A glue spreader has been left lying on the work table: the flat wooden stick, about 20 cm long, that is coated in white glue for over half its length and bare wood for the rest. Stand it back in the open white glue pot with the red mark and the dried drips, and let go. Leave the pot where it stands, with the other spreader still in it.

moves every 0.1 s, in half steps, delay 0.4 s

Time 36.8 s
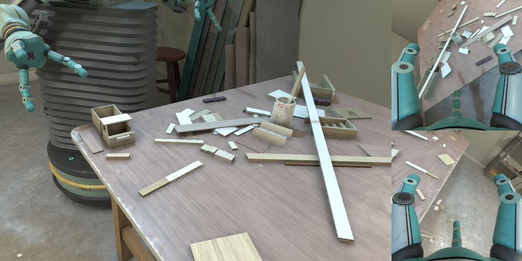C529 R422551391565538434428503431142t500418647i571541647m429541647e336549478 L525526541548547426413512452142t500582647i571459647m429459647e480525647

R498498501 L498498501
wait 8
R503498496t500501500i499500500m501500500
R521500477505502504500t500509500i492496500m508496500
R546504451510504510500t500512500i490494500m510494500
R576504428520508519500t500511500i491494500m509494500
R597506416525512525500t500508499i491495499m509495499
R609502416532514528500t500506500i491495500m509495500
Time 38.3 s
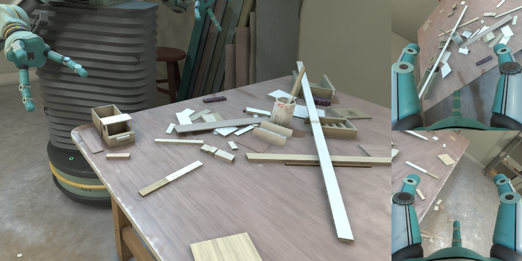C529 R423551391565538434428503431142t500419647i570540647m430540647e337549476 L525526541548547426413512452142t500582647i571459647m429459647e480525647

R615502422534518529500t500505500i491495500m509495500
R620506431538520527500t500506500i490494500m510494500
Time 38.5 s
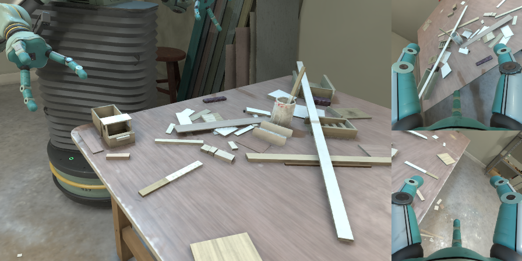C529 R427552387563542434427503432127t500428647i562536647m438536647e341552465 L525526541548547426413512451142t500582647i571459647m429459647e480525647

R623510441536522523500t500507500i490494500m510494500
R607514454532522516500t500508500i490494500m510494500e628442360 L498496501
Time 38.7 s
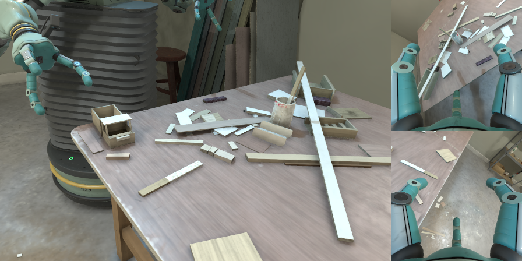C529 R435553381558551436425503434116t500433647i557533647m443533647e348552446 L525526541548547426413512451142t500582647i571459647m429459647e480525647

R589514466526522510500t500508500i490494498m510494498e632498424
R571516476521520504500t500508500i490494494m510494494e644556479
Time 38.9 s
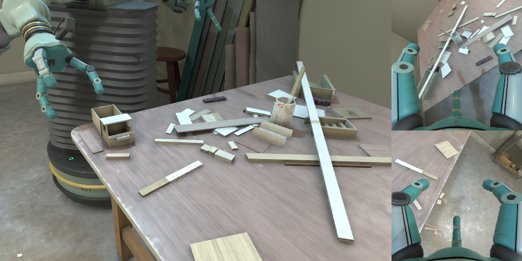C529 R444554375551561439422504438106t500436647i551530647m449530647e358547428 L525526541548547426413512452142t500582647i571459647m429459647e480525647

R570518482521518500500t500508500i490494490m510494490e666592518
R574528489521520497500t500509499i490495488m510495488e683602545
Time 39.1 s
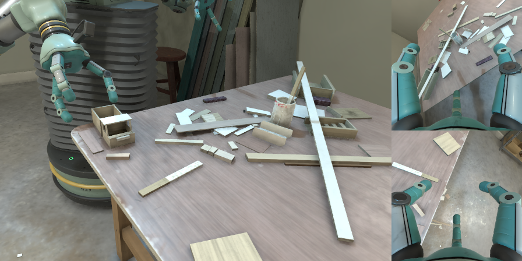C529 R454556370543570443418504443093t500441647i545526647m455526647e369541415 L525526541548547426413512452142t500582647i571459647m429459647e480525647

R580536492524524494500t500512493i496498494m504498494e690590557
R580546499527528492500t500512490i497498496m503498496e688572567
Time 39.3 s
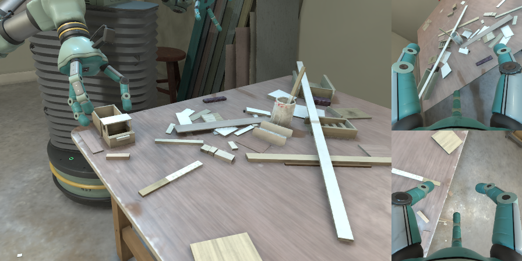C529 R461557367537576446414506449080t500446647i539522646m461522646e379544411 L525526540548547426413512451142t500582647i571459647m429459647e481525647

R574552502529532491500t500511488i499499498m501499498e678554573
R564556508532534491500t500509497i495497497m505497497e665536575
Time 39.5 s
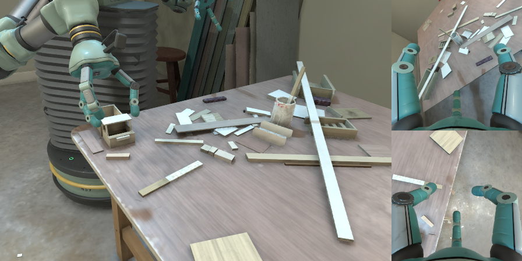C529 R466559366534579449412509454065t500451647i532518639m468518639e393552414 L525526540548547426413512451142t500582647i571459647m429459647e481525647

R551556510531538494500t500509501i487493493m513493493e650520572
R539554513532538496500t500498502i501501500m499501500e635506566
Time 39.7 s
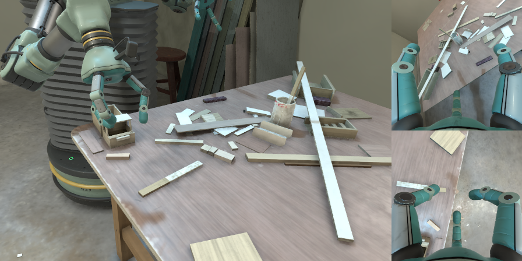C529 R473563365532581452409513461055t500460643i528517634m472517634e408559419 L525526540548547426413512451142t500582647i571459647m429459647e481525647

R530552513530540497500t500498496e624494562
R523548512530540497500i507504503m493504503e613484554
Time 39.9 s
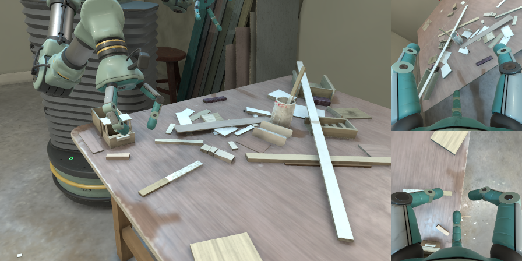C529 R479567365530585456406518470048t500467635i527516633m473516633e421562426 L525526540548547426413512451142t500582647i571459647m429459647e481525647

R517546514530542500500e604476547
R512542514529542502500e598468540
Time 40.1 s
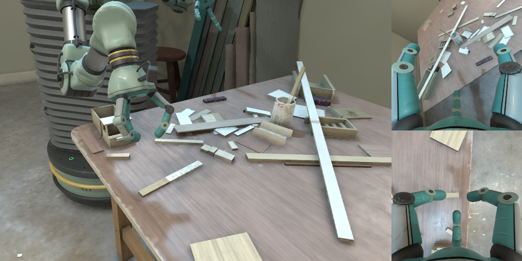C529 R483572366527588461404522482035t500472637i520512630m480512630e433563431 L525526541548547426413512451142t500582647i571459647m429459647e481525647

R510538513527542503500e591462532
R509534511527542503500e585454526 L498498501
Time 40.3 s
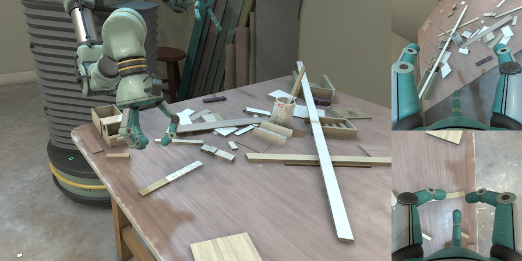C529 R485577367524591466403524495045t500468635i525515632m475515632e442563436 L525526541548547426413512451142t500582647i571459647m429459647e481525647

R506530510525544504500e580448520
R504528511524544507500e576442513
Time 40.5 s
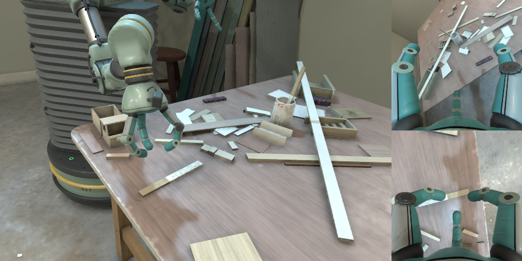C529 R487581368521594472403524508047t500468633i527516632m473516632e450560440 L525526541548547426413512451142t500582647i571459647m429459647e481525647

R503526510523544508500e571438508
R503522510523544508500e567432501
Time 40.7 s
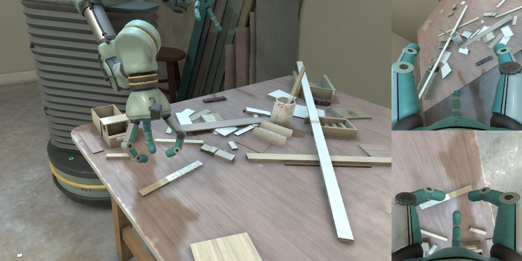C529 R487584369517596477405522521047t500468633i527516632m473516632e457557442 L525526541548547426413512451142t500582647i571459647m429459647e481525647

R501518506521546509500e564424496
R501514506519542510500e559420490
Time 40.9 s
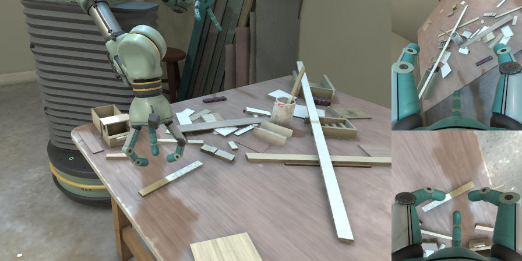C529 R488587369514597482408519534047t500468633i527516632m473516632e463552443 L525526541548547426413512452142t500582647i571459647m429459647e481525647

R500510504517538509500e550422488
R498506505512530509500e538432486
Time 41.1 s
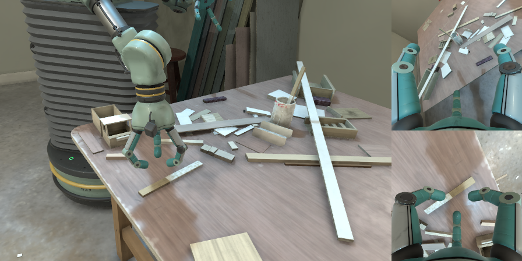C529 R488589370510599488413514547047t500468633i527516632m473516632e469547444 L525526541548547426413512452142t500582647i571459647m429459647e480525647

R497502504508524507500e527446487
R499500503506516506500
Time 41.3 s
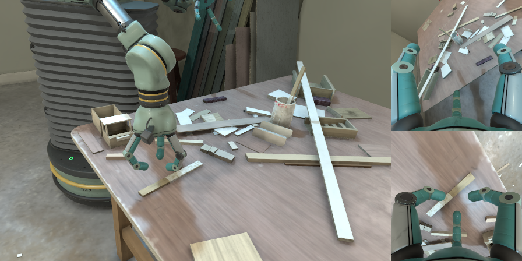C529 R488591371506600493419509558047t500468633i527516632m473516632e474541443 L525526541548547426413512451142t500582647i571459647m429459647e480525647

R498498501
hold
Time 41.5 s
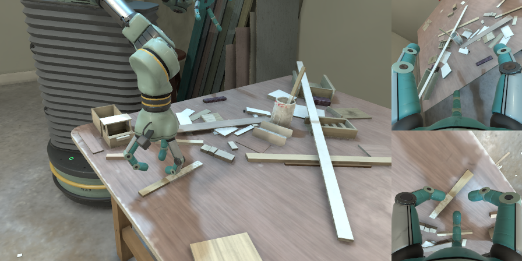C529 R488592371503600497426504567047t500468633i527516632m473516632e478535442 L525526541548547426413512451142t500582647i571459647m429459647e481525647

hold
hold
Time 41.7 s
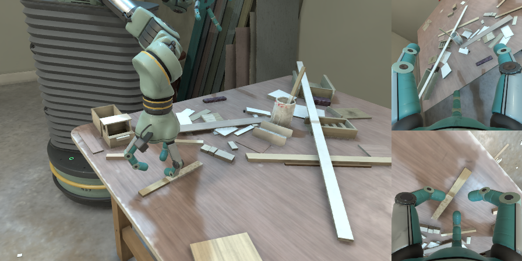C529 R488593371501600499430501571047t500468633i527516632m473516632e479531441 L525526541548547426413512452142t500582647i571459647m429459647e480525647

hold
hold
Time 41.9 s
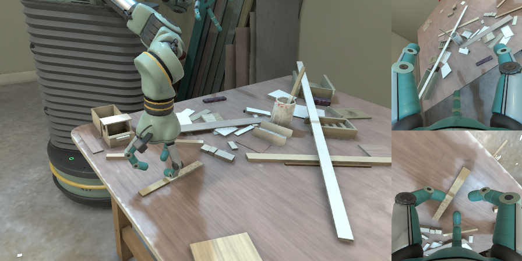C529 R488593371500600500432500573047t500468633i527516632m473516632e479531441 L525526541548547426413512452142t500582647i571459647m429459647e480525647

R497494502
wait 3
R498500501
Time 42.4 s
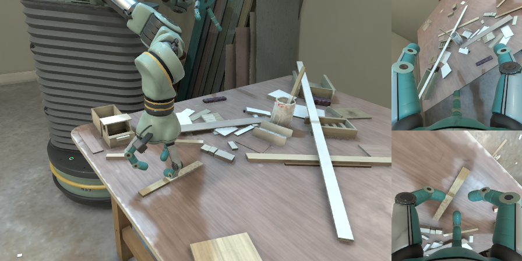C529 R488593371500600500432500573047t500468633i527516632m473516632e479531441 L525526541548547426413512452142t500582647i571459647m429459647e481525647

R493514495e496498493
R490534490e490502487
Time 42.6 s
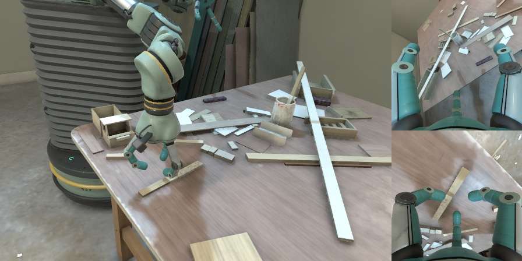C529 R488593372500600500432500573047t500468633i527516632m473516632e480530441 L525526541548547426413512452142t500582647i571459647m429459647e481525647

R486546487e488504482
R490552490e487508484
R492544493e489508488
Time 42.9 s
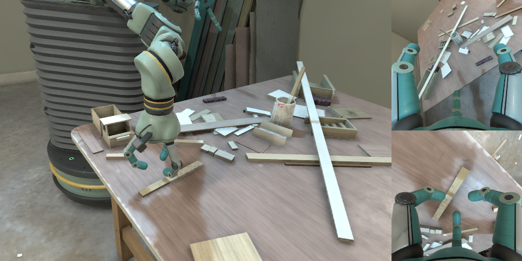C529 R488593372500600500432500573047t500468633i527516632m473516632e479531441 L525526541548547426413512452142t500582647i571459647m429459647e480525647

R496536497e491506491
R497526499e493504495
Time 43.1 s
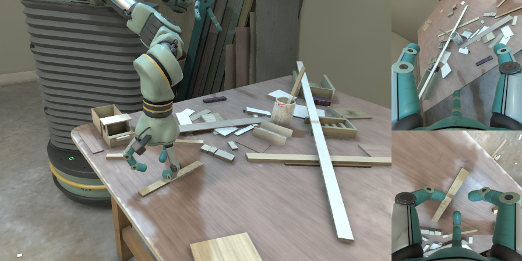C529 R487596371500600500432500573047t500468633i527516632m473516632e479531439 L525526541548547426413512452142t500582647i571459647m429459647e480525647

R498518501e495500496
R498510501
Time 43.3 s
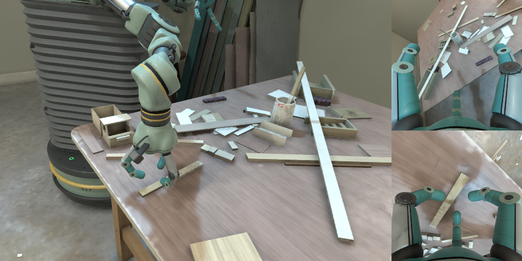C529 R486600370500600501432500573047t500468633i527516632m473516632e478531438 L525526541548547426413512452142t500582647i571459647m429459647e481525647

hold
hold
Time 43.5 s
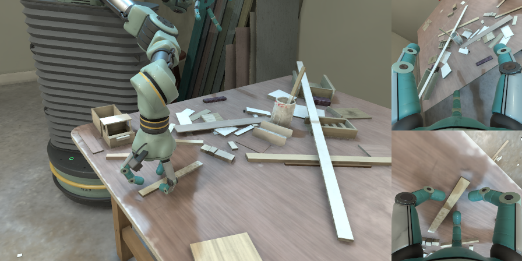C529 R486603369500600501432500573047t500468633i527516632m473516632e477532438 L525526541548547426413512452142t500582647i571459647m429459647e481525647

hold
Rt500504500i496498500m504498500
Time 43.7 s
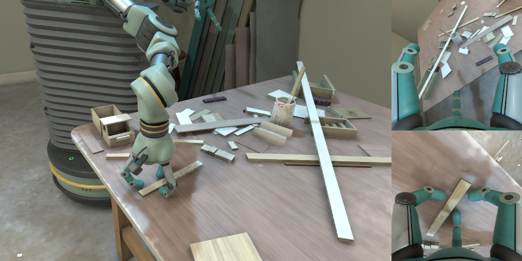C529 R486605369500600500432500573047t500468633i527516632m473516632e477531437 L525526541548547426413512452142t500582647i571459647m429459647e481525647

hold
Ri496498500m504498500
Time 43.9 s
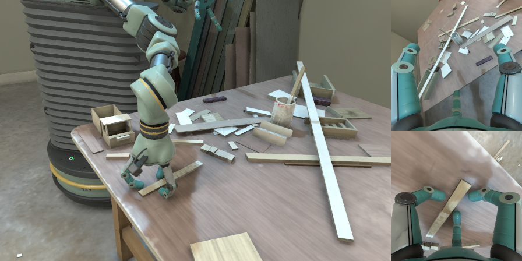C529 R486605369500600500432500573047t500468633i527516632m473516632e477531437 L525526541548547426413512452142t500582647i571459647m429459647e480525647

Rt500506500i496498500m504498500
Ri496498500m504498500
Ri496498500m504498500
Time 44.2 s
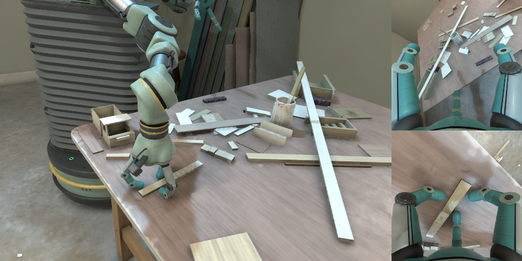C529 R486605369500600500432500573043t500470633i525515632m475515632e477531437 L525526541548547426413512452142t500582647i571459647m429459647e480525647

Rt500502501i497498501m503498501
Rt500502501i497498501m503498501
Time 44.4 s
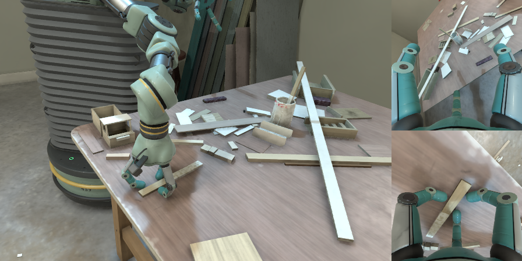C529 R486605369500600500432500573039t500472632i523514632m477514632e477531437 L525526541548547426413512452142t500582647i571459647m429459647e480525647

Rt500503500i496497500m504497500
Rt500499500i496497500m504497500
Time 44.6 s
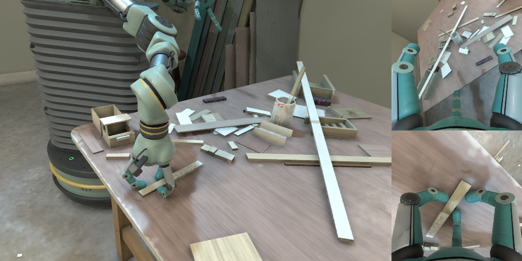C529 R486605369500600500432500573032t500476632i521512632m479512632e477531437 L525526541548547426413512452142t500582647i571459647m429459647e480525647

Ri496497500m504497500
Ri496497500m504497500
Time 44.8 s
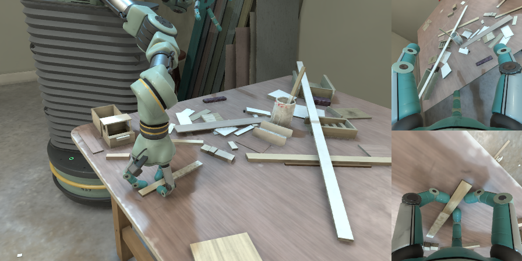C529 R486605369500600500432500573028t500477633i519511633m481511633e477531437 L525526541548547426413512452142t500582647i571459647m429459647e480525647

Ri496497500m504497500
Ri500499500m504497500
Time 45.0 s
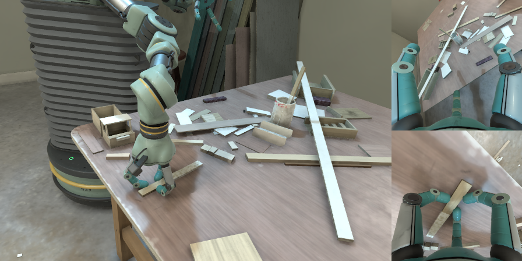C529 R486605369500600500432500573025t500478633i517510633m483510633e477531437 L525526541548547426413512452142t500582647i571459647m429459647e480525647

Ri501500500m504497500
Rm504497500
